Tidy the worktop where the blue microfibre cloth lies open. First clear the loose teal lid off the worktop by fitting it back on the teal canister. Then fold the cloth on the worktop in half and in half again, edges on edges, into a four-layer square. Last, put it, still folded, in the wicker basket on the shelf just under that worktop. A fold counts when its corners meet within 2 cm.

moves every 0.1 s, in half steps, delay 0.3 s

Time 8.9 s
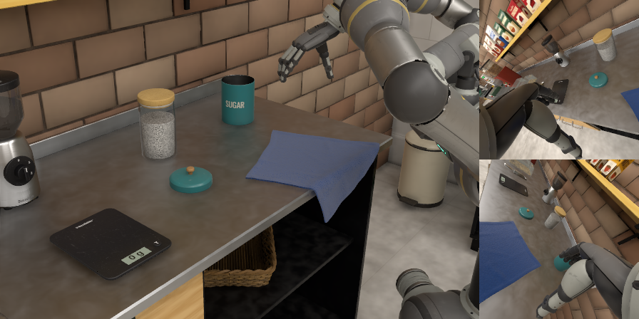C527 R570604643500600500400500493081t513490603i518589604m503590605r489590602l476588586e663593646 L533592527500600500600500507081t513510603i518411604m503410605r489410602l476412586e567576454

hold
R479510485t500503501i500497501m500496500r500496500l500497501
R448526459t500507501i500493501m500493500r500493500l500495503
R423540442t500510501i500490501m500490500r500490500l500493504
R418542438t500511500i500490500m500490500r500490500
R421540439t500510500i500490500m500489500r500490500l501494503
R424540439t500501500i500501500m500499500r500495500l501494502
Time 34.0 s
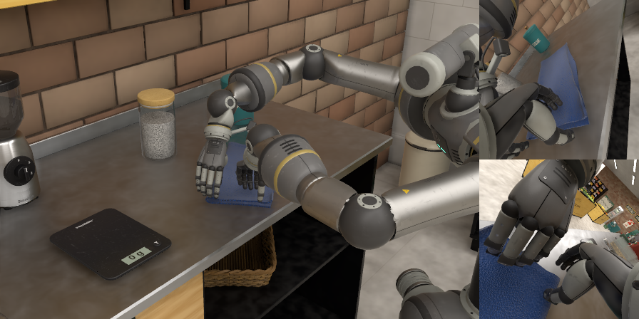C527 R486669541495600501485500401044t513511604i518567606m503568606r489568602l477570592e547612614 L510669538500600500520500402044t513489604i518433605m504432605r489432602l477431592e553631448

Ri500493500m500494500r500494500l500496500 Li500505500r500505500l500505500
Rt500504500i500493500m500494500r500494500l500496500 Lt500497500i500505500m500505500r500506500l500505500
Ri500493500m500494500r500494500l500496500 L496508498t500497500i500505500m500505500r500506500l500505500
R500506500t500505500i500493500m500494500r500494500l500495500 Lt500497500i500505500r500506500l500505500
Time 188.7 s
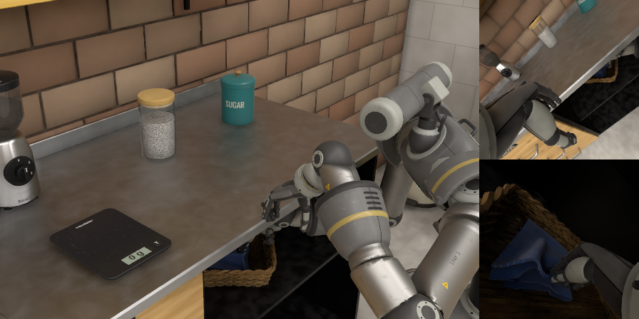C527 R502761613487598516409482536000t512536606i519544606m504538605r490538602l477539592e609723604 L525660494500600500575500434057t513495604i517425606m503426606r489425602l476423591e566657415

Re500502497
hold
hold
hold
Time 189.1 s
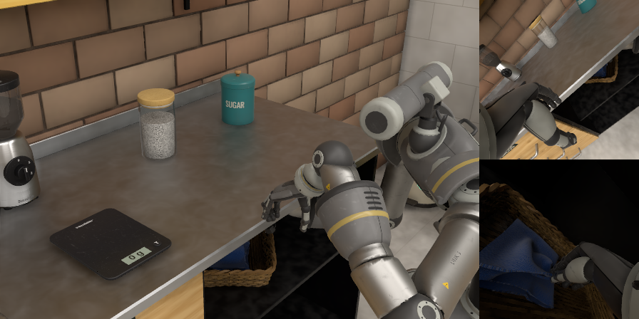C527 R501756620485597519406480529000t512536606i519544606m504538605r490538602l477539592e608723602 L525660494500600500575500434057t513495604i517425606m503426606r489425602l476423591e566657415

R498500501
R493494510501496502500e494498502
R485484523502488503500e488498504
R479478532501484504500e484498505
R481480528501486504500e485500503
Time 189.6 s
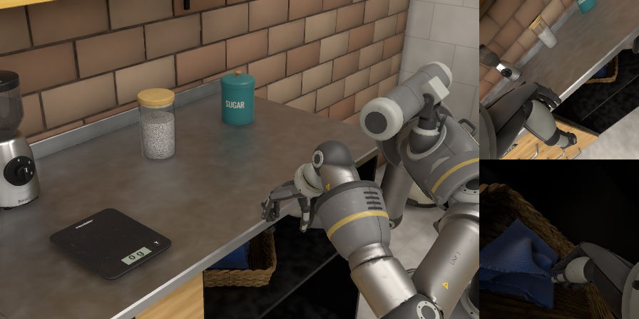C527 R501756620484597519406479529000t512536606i519544606m504538605r490538602l477539592e608724602 L525660494500600500575500434057t513495604i517425606m503426606r489425602l476423591e566657415

R488488518e491500501
R497496507501498502500
R498498501
R500500500
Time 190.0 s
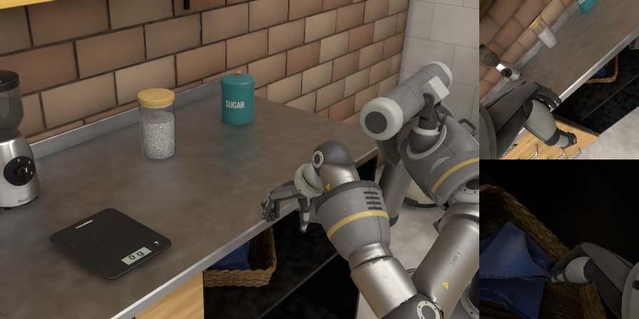C527 R497752625480596518405477520000t512536606i519544606m504538605r490538602l477539592e605723603 L525660494500600500575500434057t513495604i517425606m503426606r489425602l476423591e566657415

hold
hold
hold
Rt499498500
hold
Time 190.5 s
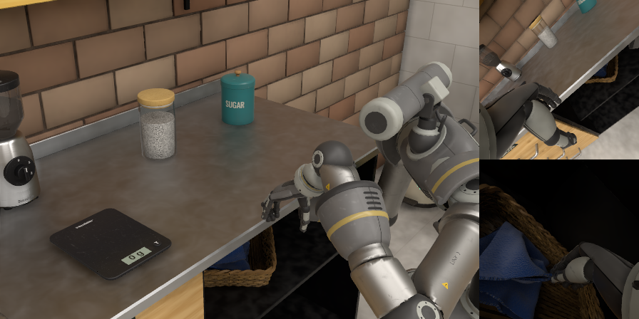C527 R497752626479596518405476519000t512536606i519544606m504538605r490538602l477539592e605723603 L525660494500600500575500434057t513495604i517425606m503426606r489425602l476423591e566657415

Rt499498500
Rt500498500
Rt500498499
Rt500497499
Rt500497499
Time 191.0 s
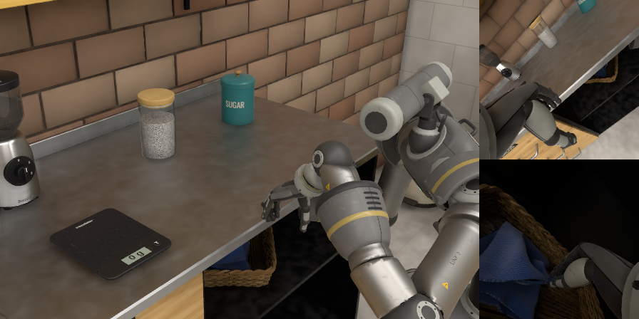C527 R497752626479596518405476519000t510528607i518537604m504535603r490538602l477539592e605723603 L525660494500600500575500434057t513495604i517425606m503426606r489425602l476423591e566657415

Rt500494499
Rt500492499
Rt499491499
Rt499490499
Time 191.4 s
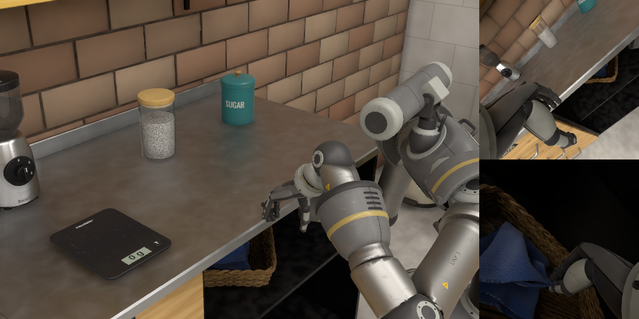C527 R497752626479596518405476519000t509522606i517532601m504534602r490538602l477539592e605723603 L525660494500600500575500434057t513495604i517425606m503426606r489425602l476423591e566657415

hold
hold
hold
hold
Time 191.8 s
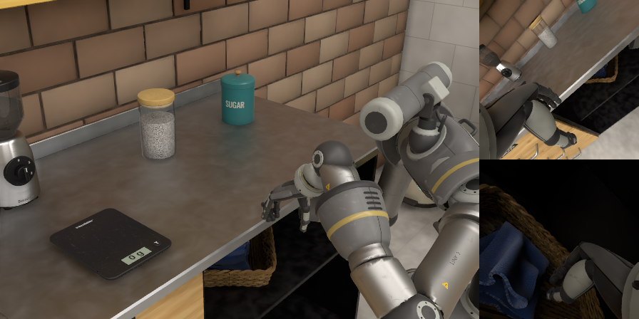C527 R497752626479596518405476519008t508511605i516529600m504535603r490538602l477539592e605723603 L525660494500600500575500434057t513495604i517425606m503426606r489425602l476423591e566657415

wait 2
R502500486494514499500t501506501i501503502m499504501r500504501l499502500
R503500473487528499500t505517500i502522505m499518503r499517502l499514500e490512448
R504498465484534499500t505513500i502525505m499520502r499517501l500517500e488510449
R503500466487536499500t504504499i501525503m500520501r500516500l500516500e488508459
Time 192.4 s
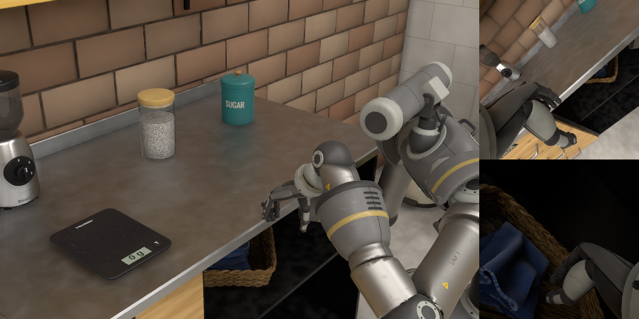C527 R497752626479596518405476520011t507508604i516529600m504535603r490538602l477539592e605723603 L525660494500600500575500434057t513495604i517425606m503426606r489425602l476423591e566657415

R503500466487536499500t502495500i499517501m500512500r501512499l500513500e487506462
R503500466484534499500t501493500i499511500m500509500l500510500e485504466
R503498466484534499500t500495500r500505499l501507500e486502471
R504500465487536499500e484502475
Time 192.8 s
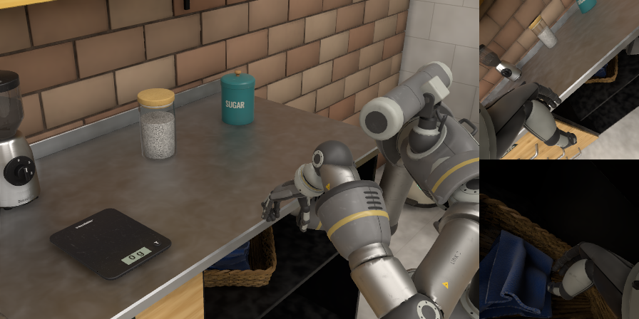C527 R497752619484598513413479545024t512521604i518556605m503557605r489558603l476557592e603725593 L525660494500600500575500434057t513495604i517425606m503426606r489425602l476423591e566657415

R504500468487536499500e484500477
R502504469487534499500e484500482
R501508474487530499500e485498489
R504518478489524498500e490500500
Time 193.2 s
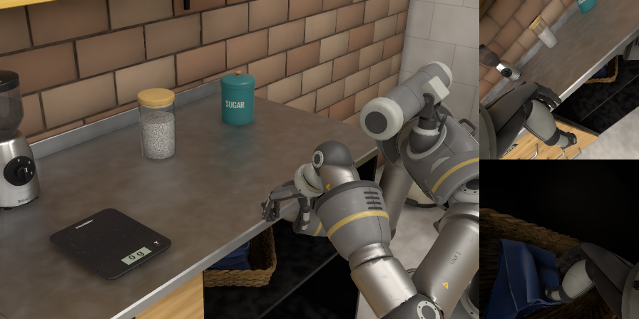C527 R498752611486599506428486568037t513515604i517564605m503564605r489564602l477566592e600726587 L525660494500600500575500434057t513495604i517425606m503426606r489425602l476423591e566657415

R501530487494514499500e497498517
R500540497497506500500e502498530
R500544503e504496536
R501544502e503496535
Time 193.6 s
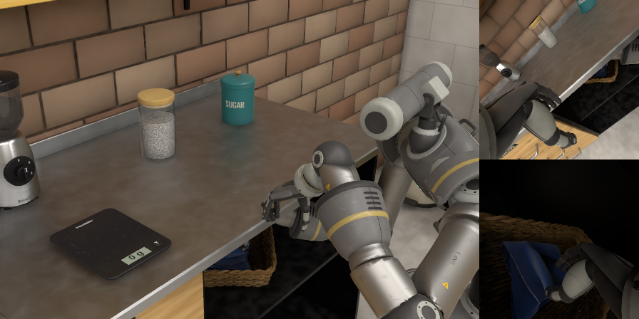C527 R499754606487599500443493582037t513515604i517564605m503564605r489564602l477566592e597726584 L525660494500600500575500434057t513495604i517425606m503426606r489425602l476423591e566657415

R500528503e501496522
hold
hold
hold
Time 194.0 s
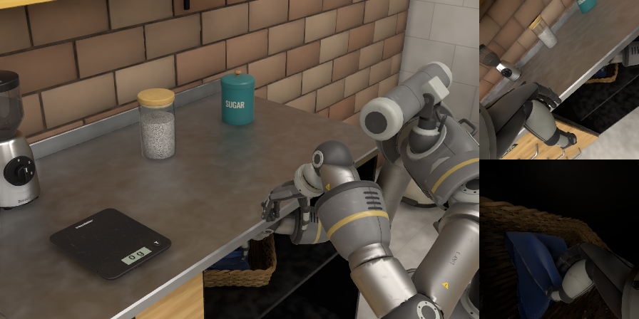C527 R499763606488599500444493583037t513515604i517564605m503564605r489564602l477566592e597725591 L525660494500600500575500434057t513495604i517425606m503426606r489425602l476423591e566657415

R500502500t500503500i500499500m500498500r500499500e499500508
R499504498t500506500i500495500m500495500r500495500l500496500e498498514
R497506500e496496518
R497506500t500505500i500495500m500495500r500495500l500496500e495496516
Rt500504500i500495500m500495500r500496500l500496500
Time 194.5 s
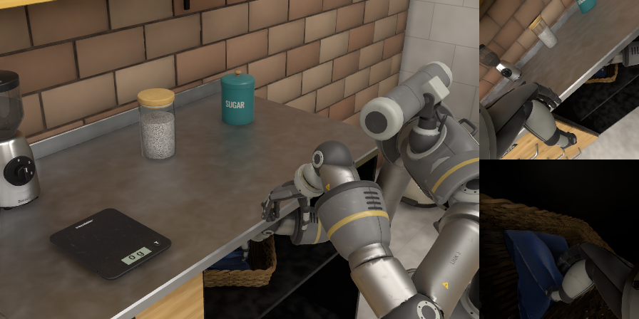C527 R499764606487599500444493583036t513515604i517564605m503563605r489564602l477566592e597725593 L525660494500600500575500434057t513495604i517425606m503426606r489425602l476423591e566657415

Rt500504500i500495500m500495500r500496500l500496500
Rt500504500i500495500m500495500r500496500l500496500
Rt500504500i500495500m500495500r500496500l500495500
Rt500505500i500495500m500495500r500496500l500495500
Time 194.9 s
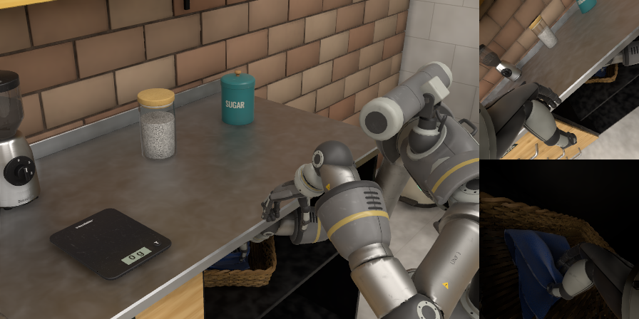C527 R498765606487599500444493583024t513521605i517558605m503557605r489558602l477561592e597724596 L525660494500600500575500434057t513495604i517425606m503426606r489425602l476423591e566657415

R500502500t500505500i500494500m500495500r500496500l500495500
Rt500506500i500494500m500494500r500496500l500494500
Rt500506500i500493500m500494500r500496500l500494500
Rt499506499i500493499m500494499r500495500l500494500
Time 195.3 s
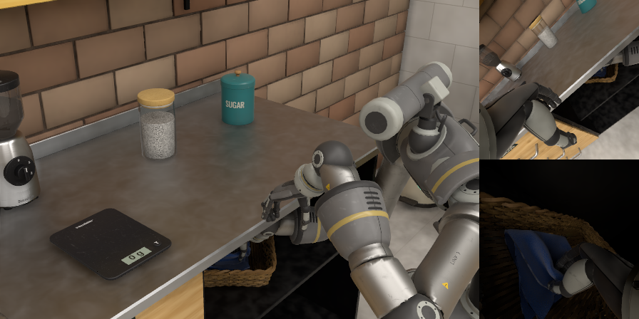C527 R498765606487599500444493583015t513525605i517553606m503552606r489553602l477555592e597724596 L525660494500600500575500434057t513495604i517425606m503426606r489425602l476423591e566657415

Rt499507499i500492498m500493499r500495500l500494500
Rt500508499i500492498m500493499r500495500l500494500
R500498500t500503499m501493499r500495500l500494500
R503486500t501512497m501495498r500494500
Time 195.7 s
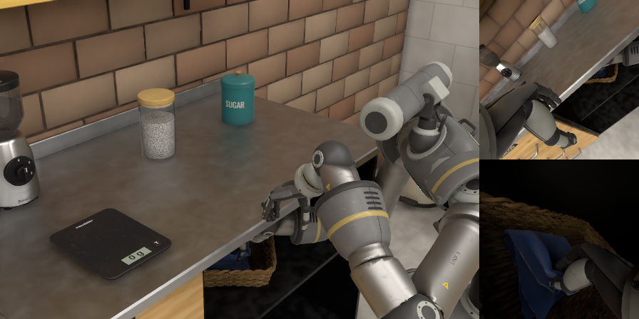C527 R498765606487599500444493583005t513529605i518547606m503546606r489548602l477548592e597724596 L525660494500600500575500434057t513495604i517425606m503426606r489425602l476423591e566657415

R505470504t502526489i498486494m501492495
R506462505t504538481i497480491m501489493
R509460506500498500500t505540478i498478489m501488493
R513458508501488502500t505538478
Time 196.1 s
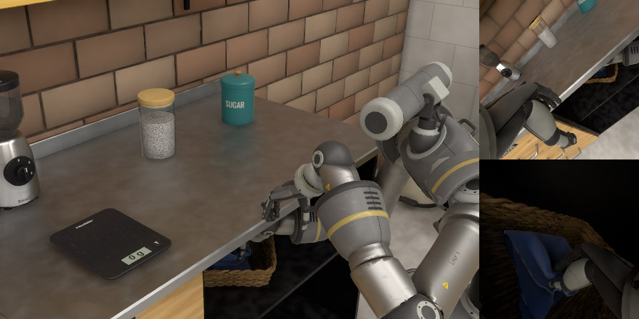C527 R499763606488599500444493583003t513528606i518544606m503543607r489541602l476541592e597724596 L525660494500600500575500434057t513495604i517425606m503426606r489425602l476423591e566657415

R516454508501476504500
R519452509500470507500
R519454509500470507500e537484555
R514472505501480504500
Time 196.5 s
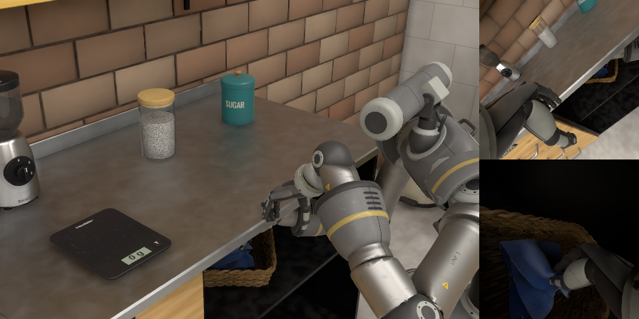C527 R501755608487599499441493581000t514531605i518544606m507544607r489538602l476540592e599724598 L525660494500600500575500434057t513495604i517425606m503426606r489425602l476423591e566657415

R506490501
hold
hold
hold
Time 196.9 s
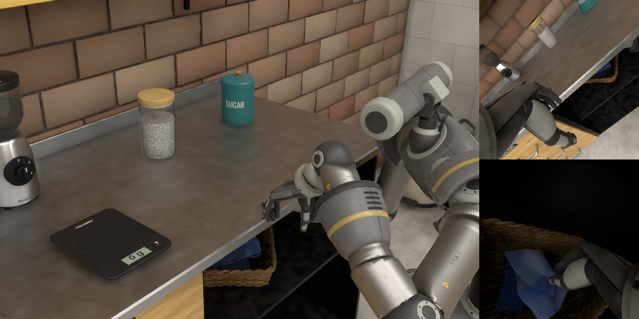C527 R504746609483598497427489568000t515532605i518544606m507544607r489538602l476540592e606722608 L525660494500600500575500434057t513495604i517425606m503426606r489425602l476423591e566657415

R518498480487490502500
R534498458475480506500
R544498451470476507500
R546498452470478507500
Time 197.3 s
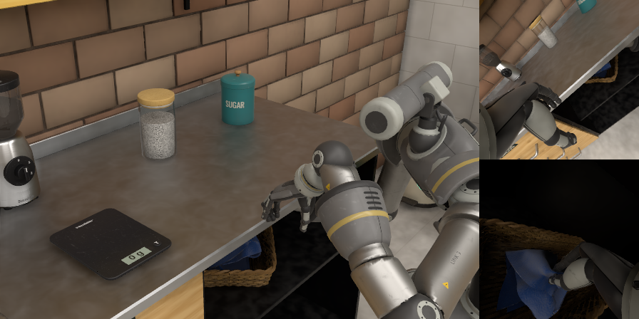C527 R504746608483598496427490567000t515532605i518544606m507544607r489538602l476540592e606722608 L525660494500600500575500434057t513495604i517425606m503426606r489425602l476423591e566657415

R557500456470478507500
R569498462470478509500
R583498475471482511500
R594500484471484511500
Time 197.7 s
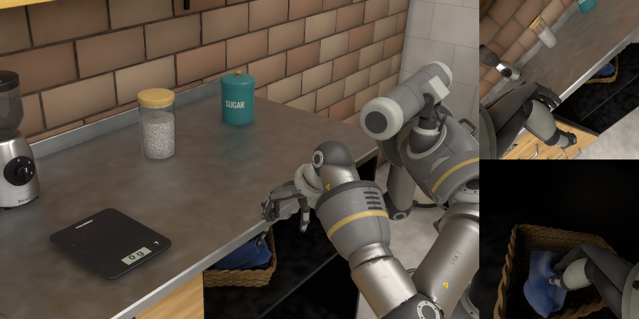C527 R514746597481594472417499555000t515532605i518544606m507544607r489538602l476540592e617720610 L525660494500600500575500434057t513495604i517425606m503426606r489425602l476423591e566657415

R602502491474488509500
R602504498476494505500
R602504501478498501500
R601504506480498497500
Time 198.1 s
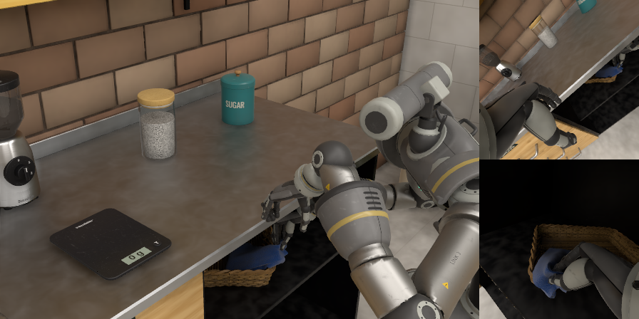C527 R532745592479584451410503544000t515532605i518544606m507544606r489538602l476540592e638713615 L525660494500600500575500434057t513495604i517425606m503426606r489425602l476423591e566657415

R600506509483500493500e572406534
R600508512485504489500e558406529
R599508515488506487500
R601506516489504485500
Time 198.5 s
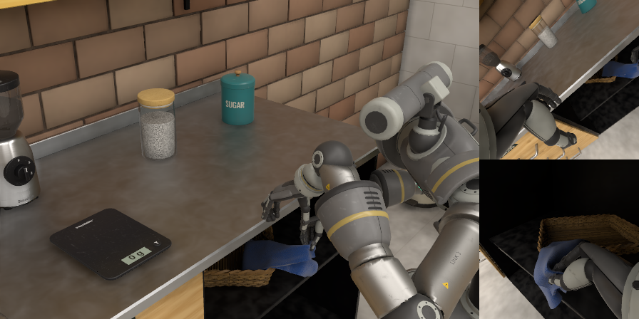C527 R554746592480576438409510541000t515531605i518544606m507544606r489538602l476540592e658696620 L525660494500600500575500434057t513495604i517425606m503426606r489425602l476423591e566657415

R601506516492502481500
R597504519494502477500
R597504519497500475500
R598504520500498476500
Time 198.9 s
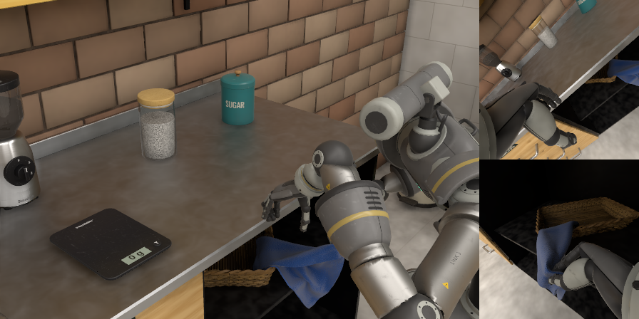C527 R576747595485572432412522543000t515531605i518544606m507544606r489538602l476540592e670676626 L525660494500600500575500434057t513495604i517425606m503426606r489425602l476423591e566657415

R598504520500500476500
R592502518498500477500
R557502511
R521502505
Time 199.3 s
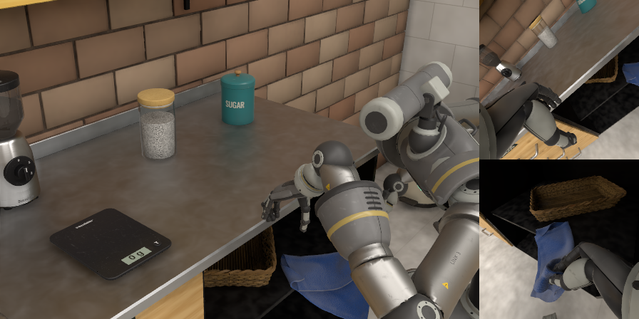C527 R597748599498572431418538543000t515531605i518544606m507544606r489538602l476540592e672655632 L525660494500600500575500434057t513495604i517425606m503426606r489425602l476423591e566657415

hold
hold
R499500498499500498500
hold
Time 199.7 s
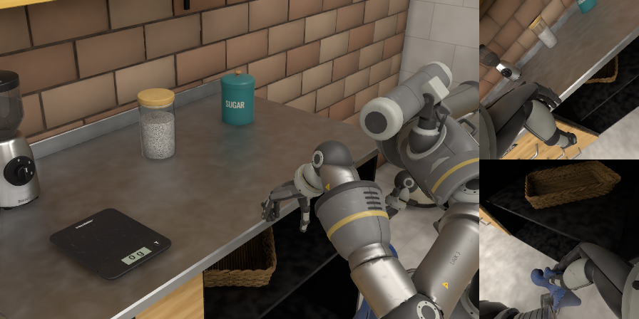C527 R607748601503572430421545542000t515531605i518544606m507544606r489538602l476540592e668644637 L525660494500600500575500434057t513495604i517425606m503426606r489425602l476423591e566657415

hold
hold
hold
hold
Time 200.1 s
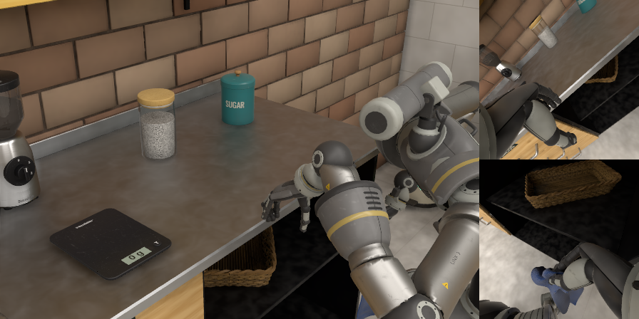C527 R607748601504571430421545542000t515531605i518544606m507544606r489538602l476540592e668644637 L525660494500600500575500434057t513495604i517425606m503426606r489425602l476423591e566657415

hold
hold
hold
hold
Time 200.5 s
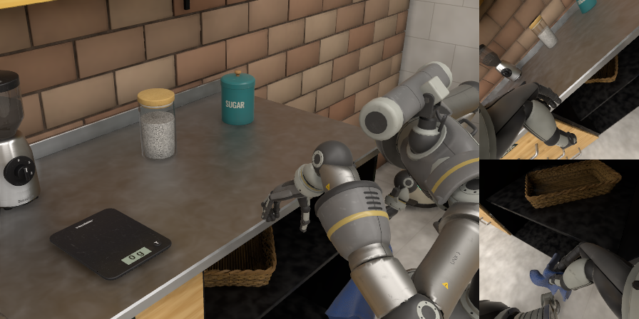C527 R607748600504571430421545542000t515531605i518544606m507544606r489538602l476540592e668644637 L525660494500600500575500434057t513495604i517425606m503426606r489425602l476423591e566657415

hold
hold
hold
hold
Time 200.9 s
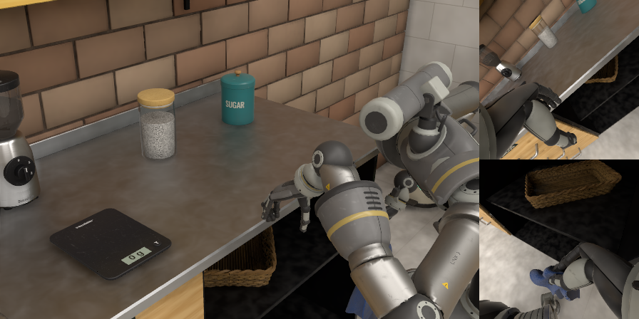C527 R607748600504571430421545542000t515531605i518544606m507544606r489538602l476540592e668644637 L525660494500600500575500434057t513495604i517425606m503426606r489425602l476423591e566657415

hold
hold
hold
hold
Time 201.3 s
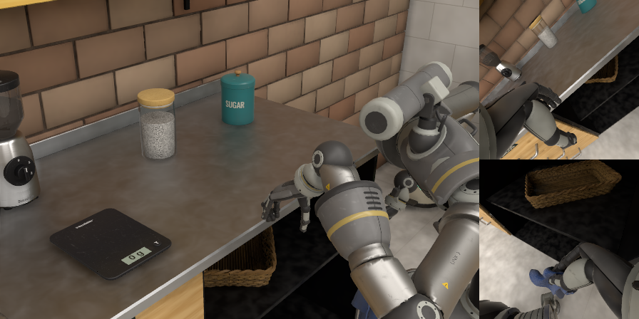C527 R607748600504571430421545542000t515531605i518544606m507544606r489538602l476540592e668644637 L525660494500600500575500434057t513495604i517425606m503426606r489425602l476423591e566657415

hold
hold
hold
hold
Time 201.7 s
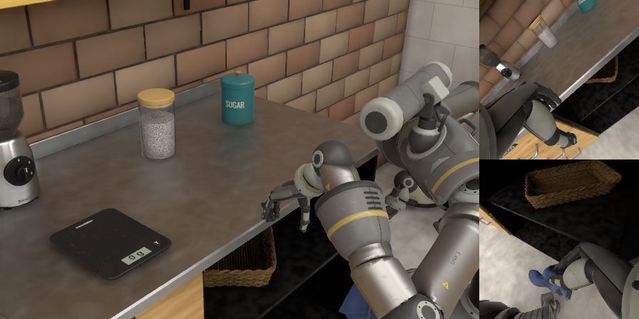C527 R607748600504571430421545542000t515531605i518544606m507544606r489538602l476540592e668644637 L525660494500600500575500434057t513495604i517425606m503426606r489425602l476423591e566657415

hold
hold
hold
hold
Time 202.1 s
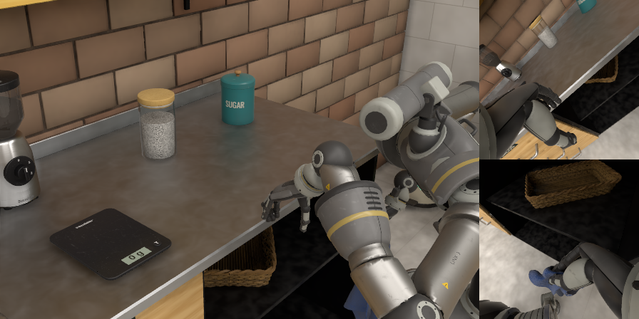C527 R607748600504571430421545542000t515531605i518544606m507544606r489538602l476540592e668644637 L525660494500600500575500434057t513495604i517425606m503426606r489425602l476423591e566657415

hold
hold
hold
hold
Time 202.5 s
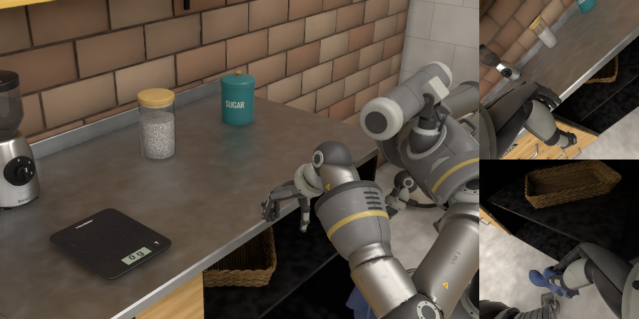C527 R607748600504571430421545542000t515531605i518544606m507544606r489538602l476540592e668644637 L525660494500600500575500434057t513495604i517425606m503426606r489425602l476423591e566657415

hold
hold
hold
hold
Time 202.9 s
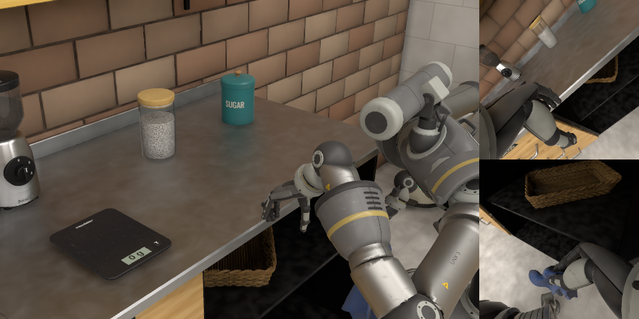C527 R607748600504571430421545542000t515531605i518544606m507544606r489538602l476540592e668644637 L525660494500600500575500434057t513495604i517425606m503426606r489425602l476423591e566657415

hold
R497494500501500502500e508498497 L503490500e499500506
R496478501e516492495 L503470500500500503500e501490512
R496462501500500503500e526484496 L504452499e508476514
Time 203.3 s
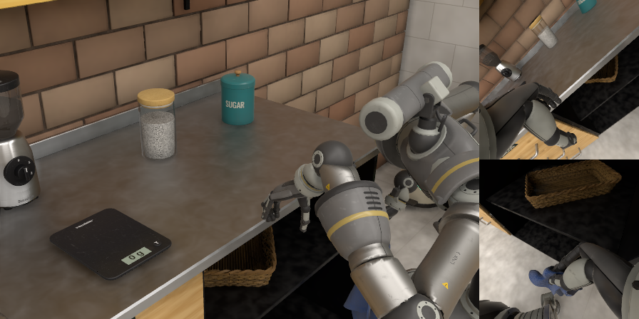C527 R607748600504571430421545542000t515531605i518544606m507544606r489538602l476540592e668644637 L525660494500600500575500434057t513495604i517425606m503426606r489425602l476423591e566657415

R497450500500500503500e534476495 L506442501500500503500e510464517
R499446498e535474494 L503442500e511462519
R500448500e537478493 L500450500e515462517
R503456500e535484494 L500460500e521466515
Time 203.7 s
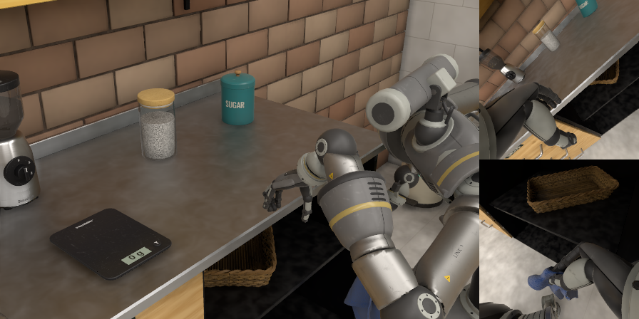C527 R606742601502572430421543542000t515531605i518544606m507544606r489538602l476540592e671642636 L526652494498600500575501434057t513495604i517425606m503426606r489425602l476423591e566654417

R506462501499500498500e535492494 L497468500e523470515
R507472500499500496500e533502494 L494482499500500497500e528476514
R506488501e521506495 L494502499e518494512
R503500500500500497500e506504498 L496510501500500497500
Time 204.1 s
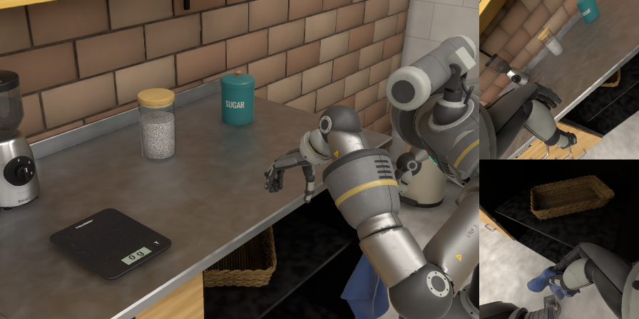C527 R606732600502572431420543542000t515531605i518544606m507544606r489538602l476540592e679638635 L526642494498600500575501434057t513495604i517425606m503426606r489425602l476423591e570646421

hold
hold
hold
hold
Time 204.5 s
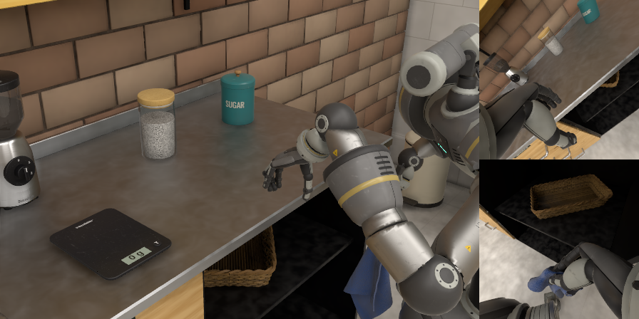C527 R607730601504572430422545543000t515531605i518544606m507544606r489538602l476540592e684638634 L525642494501600500575500434057t513495604i517425606m503426606r489425602l476423591e574644423

R500500500
hold
hold
hold
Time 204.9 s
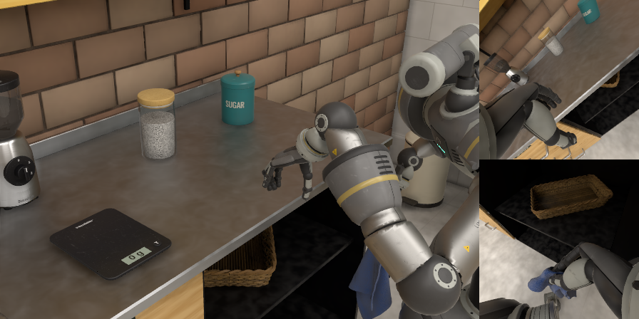C527 R607729601504572431422545543000t515531605i518544606m507544606r489538602l476540592e684638634 L525641494500600500575500434057t513495604i517425606m503426606r489425602l476423591e573644423

hold
hold
hold
hold
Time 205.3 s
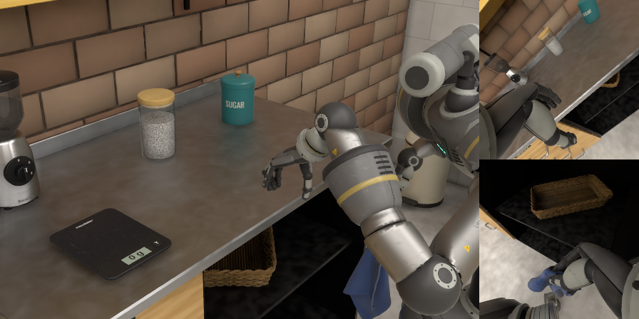C527 R607729601504572431422545543000t515531605i518544606m507544606r489538602l476540592e684638634 L525641494500600500575500434057t513495604i517425606m503426606r489425602l476423591e573644423

hold
hold
hold
hold
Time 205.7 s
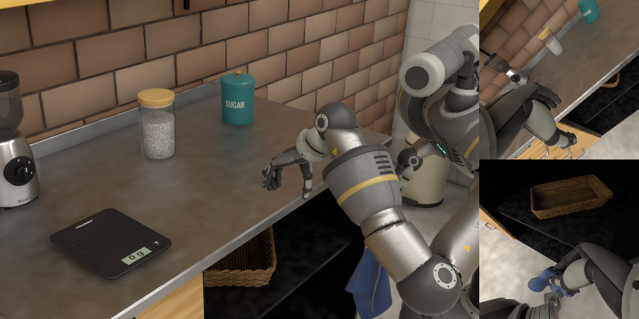C527 R607729601504572431422545543000t515531605i518544606m507544606r489538602l476540592e684638634 L525641494500600500575500434057t513495604i517425606m503426606r489425602l476423591e573644423

hold
hold
hold
hold
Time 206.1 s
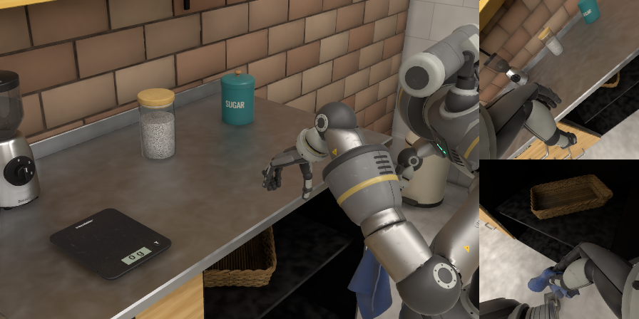C527 R607729601504572431422545543000t515531605i518544606m507544606r489538602l476540592e684638634 L525641494500600500575500434057t513495604i517425606m503426606r489425602l476423591e573644423

hold
hold
hold
hold
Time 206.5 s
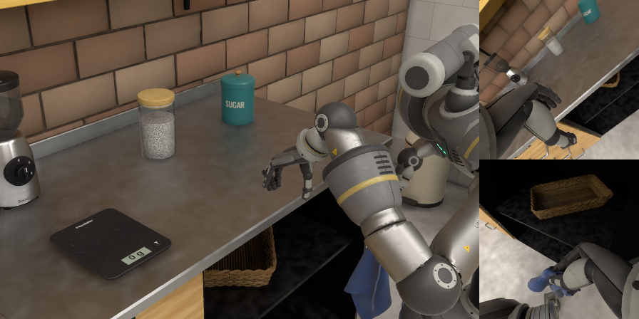C527 R607729601504572431422545543000t515531605i518544606m507544606r489538602l476540592e684638634 L525641494500600500575500434057t513495604i517425606m503426606r489425602l476423591e573644423

hold
hold
hold
hold
